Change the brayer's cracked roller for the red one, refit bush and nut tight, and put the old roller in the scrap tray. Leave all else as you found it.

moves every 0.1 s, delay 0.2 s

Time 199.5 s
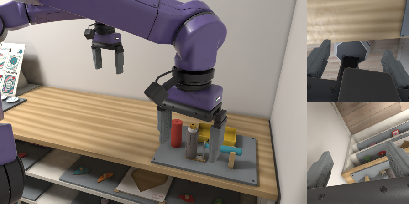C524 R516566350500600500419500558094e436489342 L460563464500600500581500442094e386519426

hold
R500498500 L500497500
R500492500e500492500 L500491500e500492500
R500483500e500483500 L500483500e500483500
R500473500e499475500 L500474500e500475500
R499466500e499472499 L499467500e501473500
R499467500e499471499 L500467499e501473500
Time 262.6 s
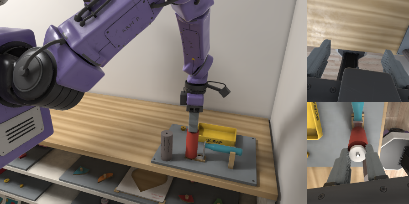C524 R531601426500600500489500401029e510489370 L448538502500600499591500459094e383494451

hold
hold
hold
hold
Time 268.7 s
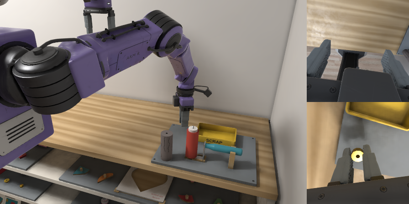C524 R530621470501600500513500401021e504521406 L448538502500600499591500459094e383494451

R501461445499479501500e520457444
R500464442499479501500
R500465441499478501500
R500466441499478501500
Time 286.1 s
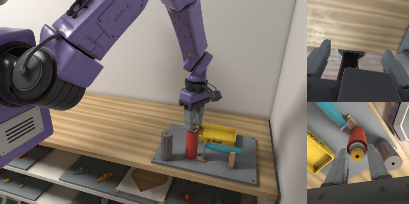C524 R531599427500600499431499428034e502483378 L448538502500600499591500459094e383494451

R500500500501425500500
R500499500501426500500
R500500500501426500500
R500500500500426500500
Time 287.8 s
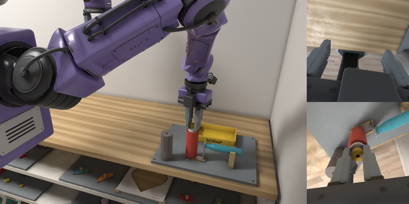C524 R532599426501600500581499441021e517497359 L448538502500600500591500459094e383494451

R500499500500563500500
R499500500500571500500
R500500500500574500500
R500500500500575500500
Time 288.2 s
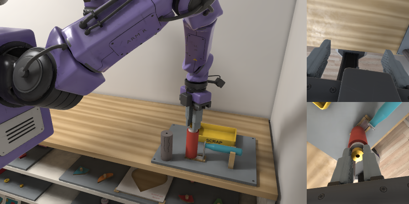C524 R532599426501600500544500410021e514493363 L448538502500600500591500459094e383494450

R500500500500575500500
R500500500500574500500
R500500500500574500500
R500500500500574500500
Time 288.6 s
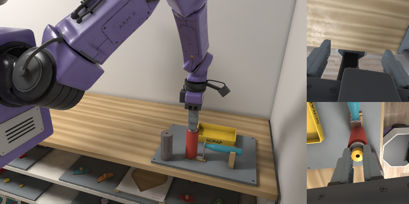C524 R531599427500600500463500407021e507486372 L448538502500600500591500459094e383494451

R500500500499575500500
R500500500499575500500
R500500500499574500500
R500500500500574500500
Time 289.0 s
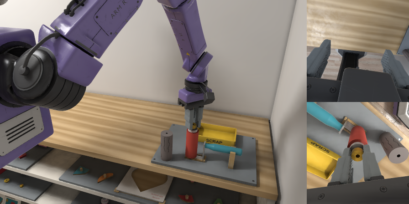C524 R532599427500600500406500465021e499482381 L448538502500600500591500459094e383494451

R500500500500574500500
R500500500500574500500
R500500500500574500500
R500500500500574500500
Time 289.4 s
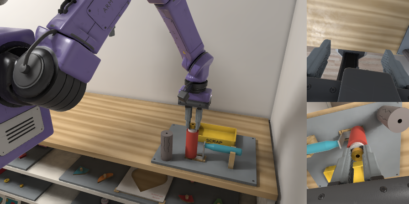C524 R532600428500600500411500546021e491481390 L448538502500600500591500459094e383494451

R500500500500575500500
R500500500500575500500
R500500500500575500500
R500500500500574500500
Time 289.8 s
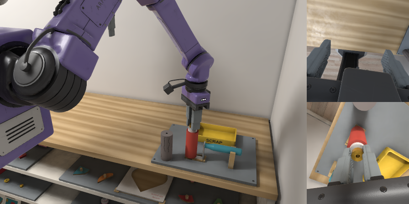C524 R533600427500600500475500597021e484482398 L448538502500600500591500459094e383494450

R499500500500574500500
R499500500500574500500
R499500500500574500500
R500500500500575500500
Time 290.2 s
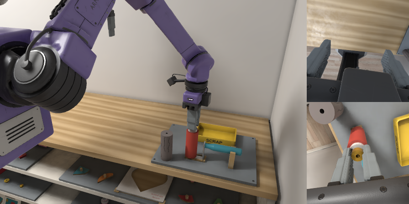C524 R533600427500600500555500584021e478485404 L448538502500600500591500459094e383494450

R500500500500575500500
R500500500500575500500e484513515
R500500500500574500500
R500500500500574500500
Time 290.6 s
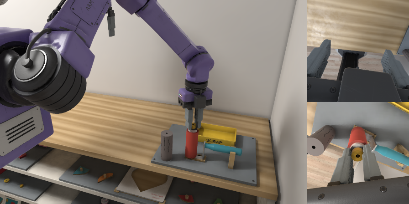C524 R533600426500600501599500515021e473488409 L448538502500600500591500459094e383494450

R500500500500574500500
R500500500500571500500
R500500500500552500500
R500500500500529500514e495505505
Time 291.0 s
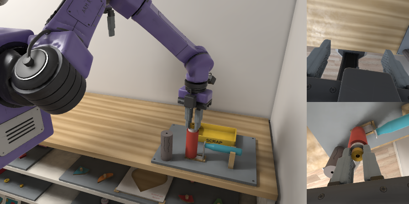C524 R532600426501600500578500437021e469492413 L448538502500600500591500459094e383494451

hold
hold
hold
R500500500500497500500
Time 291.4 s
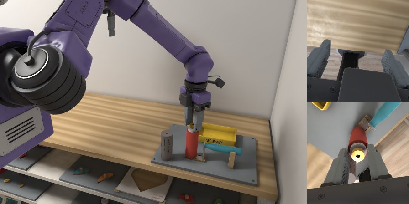C524 R532600426501600500551500414035e467493415 L448538502500600500591500459094e383494451

R500500500500478500500
R500500499500457500500
R500500499500440500500e508493493
R500500499500433500500
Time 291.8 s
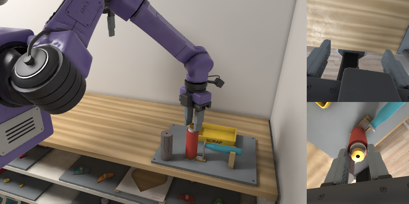C524 R532600426501600500561500420035e467493415 L448538502500600499591500459094e383494451

R500499500500430500500
R500499500500429500500
R500499501500429500500
R500499500500429500500e512490489
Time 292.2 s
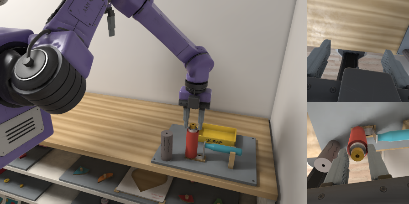C524 R532600426500600500598500482035e470491412 L448538502500600500591500459094e383494451

R500500500500430500500
R499500500500430500500
R499500500500430500500
R499500500500429500500
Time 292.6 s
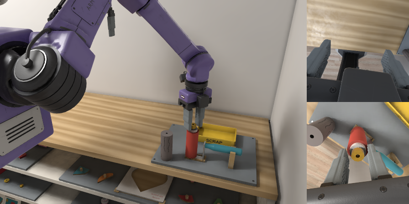C524 R533600426500600500582500557035e474487408 L448538502500600499591500459094e383494451

R500500500500429500500
R500500500500429500500
R500500500500430500500
R500499500500430500500
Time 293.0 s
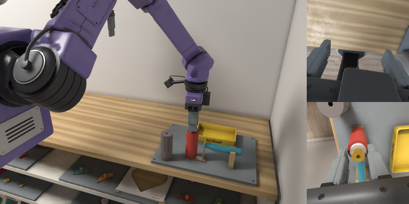C524 R533600427500600500517500599035e479484403 L448538502500600499591500459094e383493451

R500500500500430500500e518495480
R500500500500429500500
R500500500500429500500
R500499500500430500500
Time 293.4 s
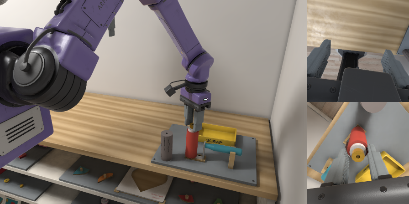C524 R533600427500600500442500581035e486482396 L448538502500600500591500459094e383493451

R500499500500430500500
R500500500500430500500
R500500500500430500500
R499500500500430500500
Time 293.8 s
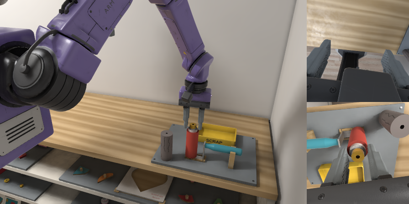C524 R532600427500600500401500516035e492481389 L448538502500600499591500459094e383494451

R500500500500430500500
R500500500500430500500
R500500500500430500500
R500499500500430500500
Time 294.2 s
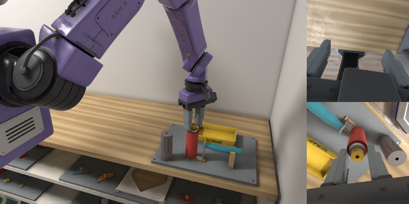C524 R531600427500600499419499441035e500482381 L448538502500600499591500459094e383494451

R500499500501430500500
R500500500501430500500
R500500500501430500500
R500500501500433500500
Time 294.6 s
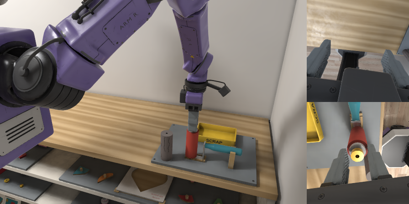C524 R531600426500600499485500401035e507486372 L448538502500600499591500459094e383494451

R500500501500451499500
hold
hold
hold
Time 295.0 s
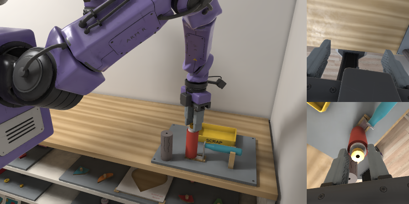C524 R532600426501600500551500414035e514492364 L448538502500600500591500459094e383494451

hold
hold
R500500499500500500465
hold
hold
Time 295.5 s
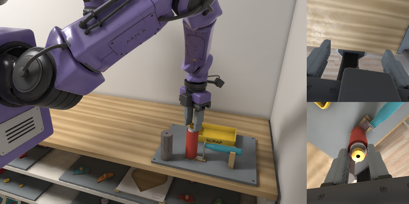C524 R532600426501600500555500416035e514493363 L448538502500600500591500459094e383494451

hold
R500500500500512501500
R499500500500534501500
R499500500500554500500
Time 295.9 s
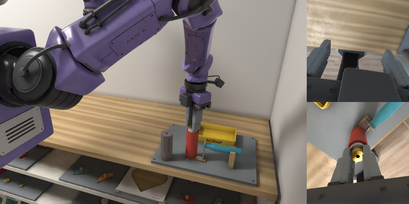C524 R532600426501600500555500416021e514493363 L448538502500600500591500459094e383494451

R499500500500566500500
R499500500500570500500
R500500500500571500500
R500500500499572500500
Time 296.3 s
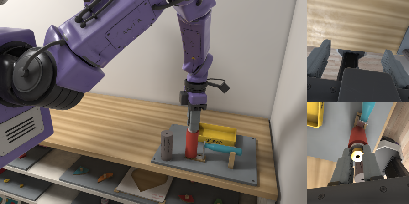C524 R531600426500600500501500400021e510488368 L448538502500600500591500459094e383494451

R500500500499572500500
R500500500499572500500
R500500500500572500500
R500500500500572500500
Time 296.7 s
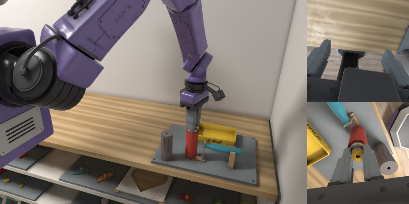C524 R531600427500600500428500430021e503484377 L448538502500600500591500459094e383494451

R500499499500572500500
R500499500500571500500
R500500500500571500500
R500500500500571500500
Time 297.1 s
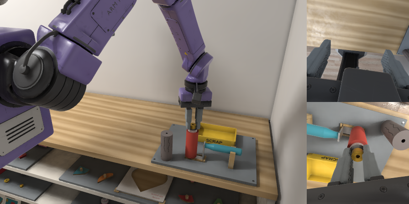C524 R532600428500600500400500504021e495481386 L448538502500600500591500459094e383494451

R500500500500572500500
R500500500500572500500
R500500500500572500500
R500500500500572500500
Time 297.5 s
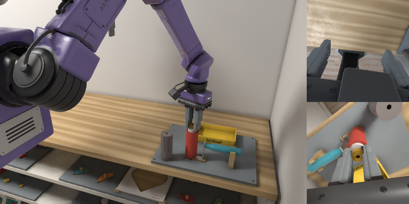C524 R532600427500600500433500575021e488481394 L448538502500600500591500459094e383494450

R500500500500572500500
R500500500500572500500
R500500500500571500500
R500500500500571500500
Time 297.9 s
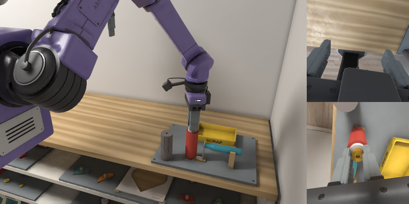C524 R533600427500600500508500600021e481483401 L448538502500600500591500459094e383494450

R500500500500572500500e481511518
R500500500500568500500
R500500500500561500500
R500500500500554500500
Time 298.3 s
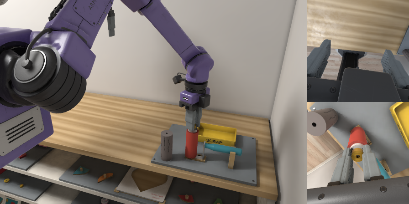C524 R533600426500600501577500563021e476486407 L448538502500600500591500459094e383494450

R500500500500550500500
R500500500500541500500
R500500499500526500500
hold
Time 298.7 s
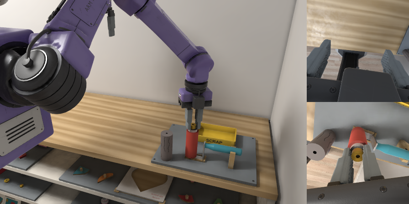C524 R533600426500600501600500507021e472489410 L448538502500600500591500459094e383494451

hold
hold
hold
R500500500500511500500
R500500500500521500500
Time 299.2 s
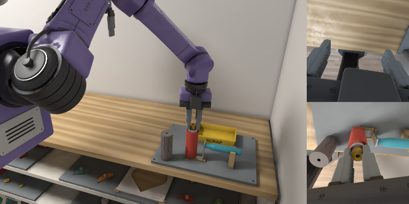C524 R532600426500600501600500491020e471490411 L448538502500600500591500459094e383494451

R500500500500530500500e492506507
R500500500500531500500
R500500500500524500500
hold
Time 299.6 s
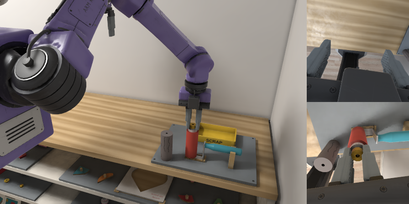C524 R532600426500600501595500470020e470490412 L448538502500600500591500459094e383494451

hold
hold
hold
R500500500500512500500
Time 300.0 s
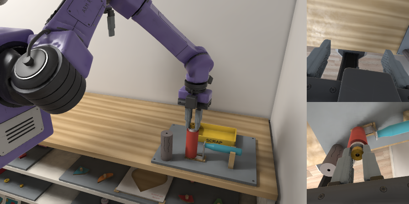C524 R532600426500600501590500455020e469492413 L448538502500600500591500459094e383494451

R500500500500522500500
R500500499500531500500
R500500499499532500500
R501500499499524500500
hold
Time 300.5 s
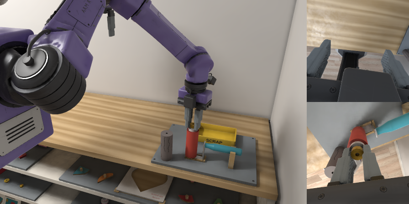C524 R532600426500600501580500440021e468492414 L448538502500600500591500459094e383494451

hold
hold
hold
R501501499500500500521
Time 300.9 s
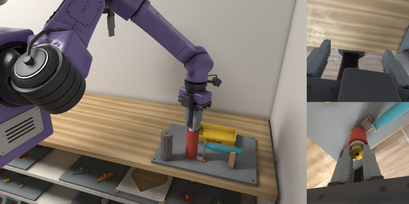C524 R532600426500600500566500425021e467493414 L448538502500600499591500459094e383494451

hold
hold
hold
R499499501500498500500
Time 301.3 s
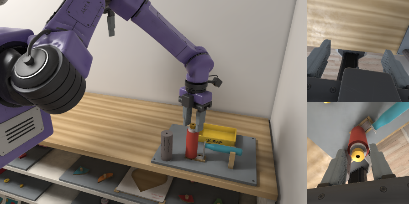C524 R532600426500600500566500424041e468493414 L448538502500600500591500459094e383494451

R498495501500492500500
R498491500500485500500
R497486500500479500500e493491495
R495482499500476500521
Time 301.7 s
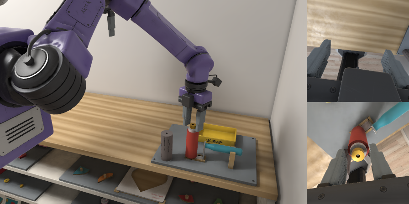C524 R532599426500600500569500427041e468493414 L448538502500600499591500459094e383494451

R488481499500475500500e489483489
R481483499500475500500e489478485
R475490499500475500500e491476482
R471496499500475500500e493477481
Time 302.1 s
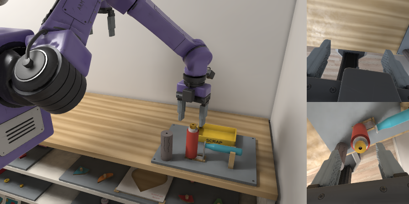C524 R530594426500600500585500448062e465489412 L448538502500600499591500459094e383494451

R470503498500475500500e497480482
R469507498500476500500e499483483
R471511499500476500500
R473514499500475500500
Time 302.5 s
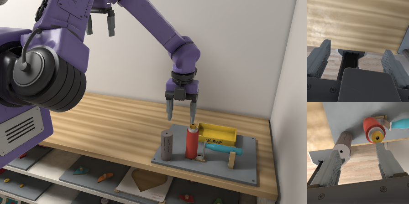C524 R521593425501600500596499474062e462482406 L448538502500600499591500459094e383494451

R478516499500475500500
R483517500500475501500
R490515500500476501500
R495513500500477501500
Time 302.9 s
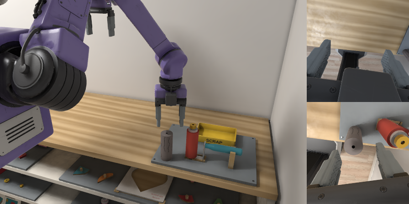C524 R513597425501600500600499501062e462479403 L448538502500600499591500459094e383494451

R498508500500483500500
R499504500
hold
hold
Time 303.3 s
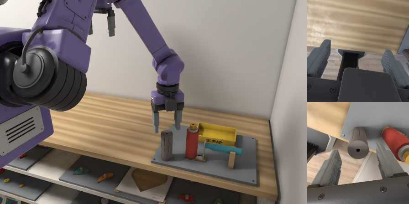C524 R511601425500600500597500525062e466479403 L448538502500600500591500459094e383494451

hold
hold
R501514499
R501527498
R500532498
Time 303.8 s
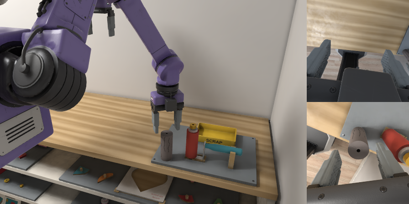C524 R511602425500600500597500526062e466479403 L448538502500600500591500459094e383494451

R501527499
hold
R500507499
hold
